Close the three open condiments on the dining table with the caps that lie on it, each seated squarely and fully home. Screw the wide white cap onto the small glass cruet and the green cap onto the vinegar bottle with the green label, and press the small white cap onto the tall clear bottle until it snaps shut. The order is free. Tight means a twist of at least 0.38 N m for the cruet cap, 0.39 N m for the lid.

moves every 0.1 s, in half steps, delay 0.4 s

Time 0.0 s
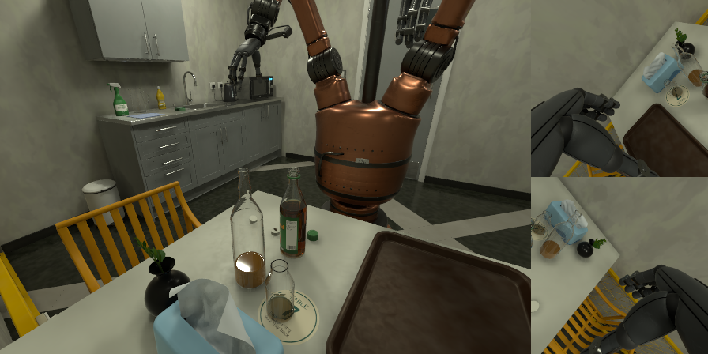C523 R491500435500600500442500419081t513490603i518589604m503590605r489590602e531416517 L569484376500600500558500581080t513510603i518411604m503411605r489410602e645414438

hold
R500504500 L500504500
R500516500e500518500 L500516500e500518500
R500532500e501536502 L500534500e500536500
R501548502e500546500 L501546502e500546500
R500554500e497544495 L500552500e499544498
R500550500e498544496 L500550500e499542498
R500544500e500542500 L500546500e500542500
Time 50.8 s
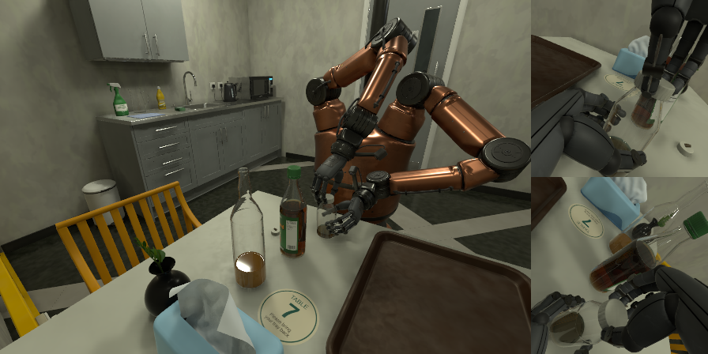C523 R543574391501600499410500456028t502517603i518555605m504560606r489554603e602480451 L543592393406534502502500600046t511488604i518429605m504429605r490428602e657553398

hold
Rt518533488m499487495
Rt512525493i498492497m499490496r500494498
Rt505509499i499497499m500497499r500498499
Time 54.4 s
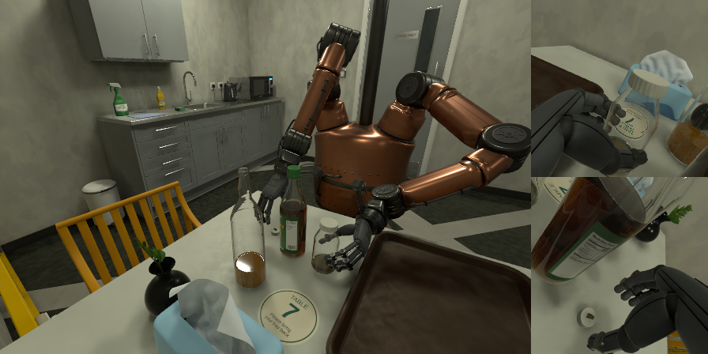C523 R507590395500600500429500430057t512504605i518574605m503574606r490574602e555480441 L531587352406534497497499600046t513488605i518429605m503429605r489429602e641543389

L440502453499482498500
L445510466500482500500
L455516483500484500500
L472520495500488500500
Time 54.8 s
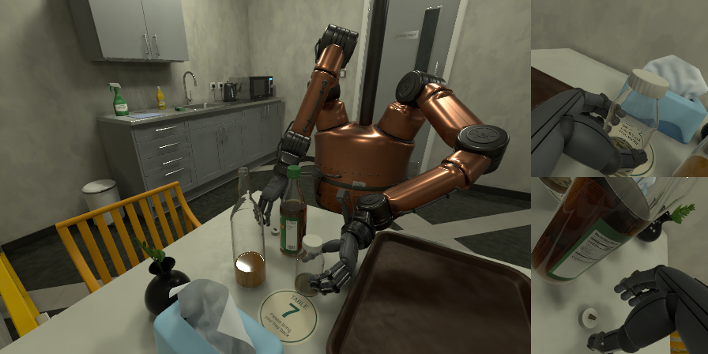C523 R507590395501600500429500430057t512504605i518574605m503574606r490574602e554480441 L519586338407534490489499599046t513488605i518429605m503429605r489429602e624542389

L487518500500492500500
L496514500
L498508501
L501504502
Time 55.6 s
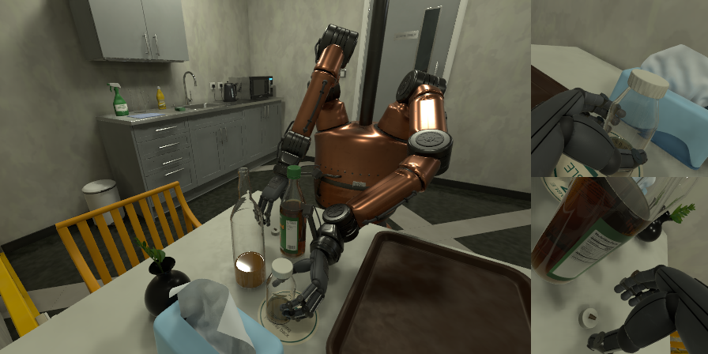C523 R507590395501600500429500430057t512504605i518574605m503574606r490574602e554480441 L507592331409534477475499597046t513488605i518429605m503429605r489429602e606546396

R500514500 L500498500t499500500i499500500m500501500r499500500
R500524500i500496500 Lt500502500i500498500m500498500r500498500
R498530501t500503500 L501496502t500503500i500496500m500496500r500496500
R498532501t500500499 Lt501512499i500490500m500489499r500489500
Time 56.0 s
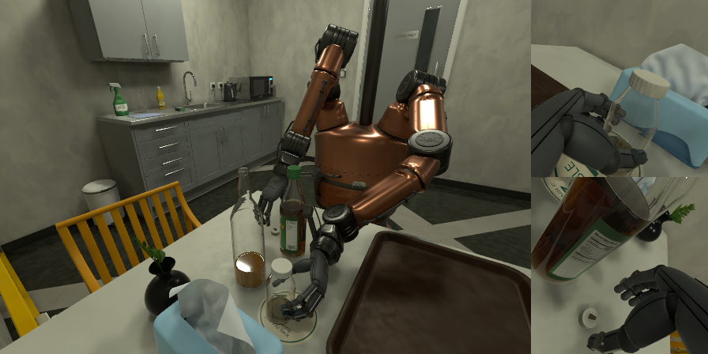C523 R507590395501600500429500430057t512504605i518574605m503574606r490574602e554480441 L507592331409534477475500597046t513488605i518429605m504429606r489429602e606546396

R499532498t500508499i500495499m500497499 L505496502t501524497i500484499m500483500r501485500
R500526500t500502500i500499500m500499500 L514494504t501518498m500487499
R501520502 L525492505t500510499r501493500e535502488
R501510502m500501500 L539486509m500498500r500496500
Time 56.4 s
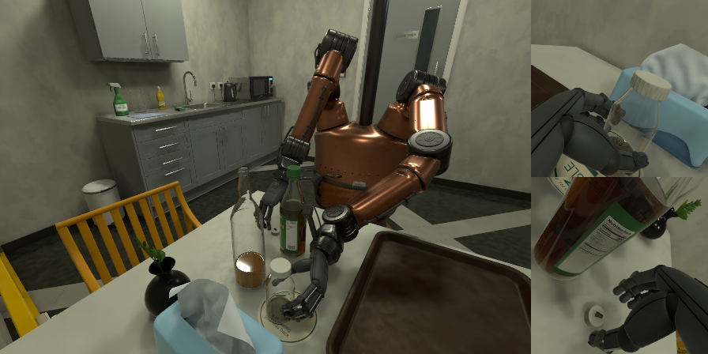C523 R507596395501600500429501430049t513508605i518569605m503569606r490569602e554485439 L507592331409534477475500597053t512491605i518425605m504425606r489426602e606546396

R500506500i500501500 L550480512
L555478514t500499500
L550480512
L533488507
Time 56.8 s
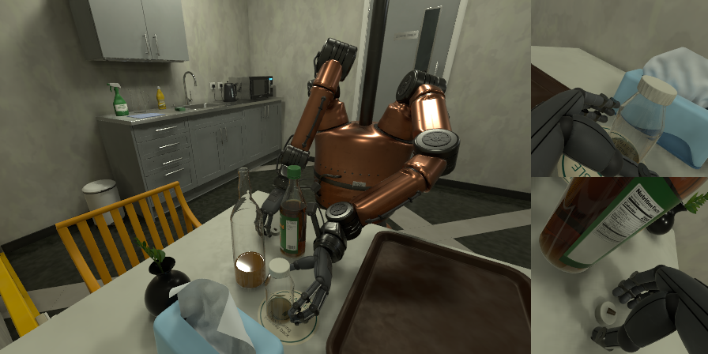C523 R507601395501600500429501430045t513510604i518568605m503568606r490569602e553489438 L511591332409534477475499597080t513512603i518411604m503411605r490411603e613546393

hold
hold
hold
hold
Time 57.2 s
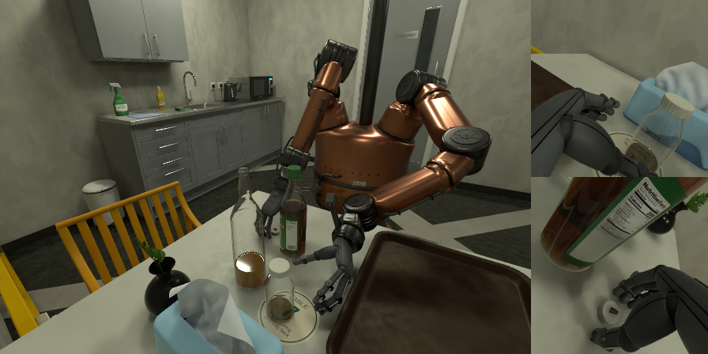C523 R507602395501600500429500430046t513510605i518568605m503568605r490569602e553490437 L521586335409534477475499597080t513510603i518410604m503410606r489410603e626543390

Rm501501500
hold
hold
Ri500501500m500501501
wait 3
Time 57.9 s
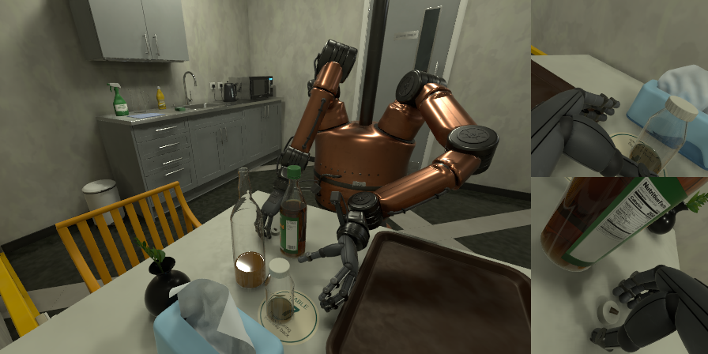C523 R507602395500600500429500430046t513510605i518568605m503569605r490569602e553490437 L522586335409534477475499597080t513511603i518410604m503410606r489410603e626543390

hold
hold
Ri500499500
Rm499501500
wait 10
Rm500501500
hold
hold
hold
hold
hold
hold
Ri500501500
Rm501500501
hold
hold
hold
hold
Rm500501500
Ri500499500
hold
hold
Rm499500500
hold
hold
hold
hold
hold
Rm500500501
hold
Rm501500501
hold
hold
Rm500501500
hold
hold
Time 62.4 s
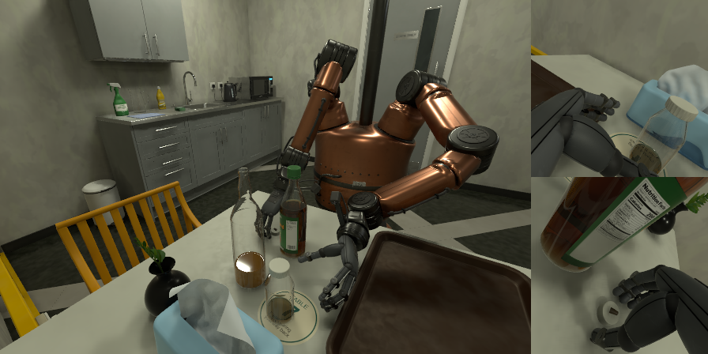C523 R507602395500600500429500430046t513510605i518568605m504569605r490569602e553489437 L522586335409534477475499597080t513511603i518410604m503410606r489410603e626543390

hold
Rt500505500i500495500m500495500r499495500 L505492504500504500500
L511482508500508500500
R501500502t500505500i500495500m500495500r500495500 L518470513500516500500
Rt500504500i500495500m500495500r500495500 L525460516500524500500
Rt500504500i500495500m500495500r500495500 L531450520498528501500
Rt500504500i500495500m500495500r500495500 L536446524498532501500
Rt500505500i500495500m500495500r500495500 L537444526500534500500
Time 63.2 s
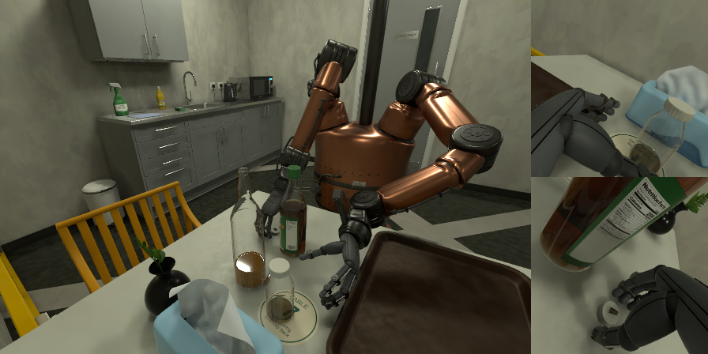C523 R507602395500600500429500430038t513514605i518564605m504565605r489565602e553489437 L523584336408534481480499598080t513511603i518411604m503410606r489410603e630540388

Rt500505500i500495500m500495500r500495500 L536442524500536500500
Rt500505500i500495500m500495500r500495500 L534442520500540500500
R500498500t500501500i500499500m500495500r500495500 L533444519500542500500
R500490500m500495500r500495500 L533448514500544500500
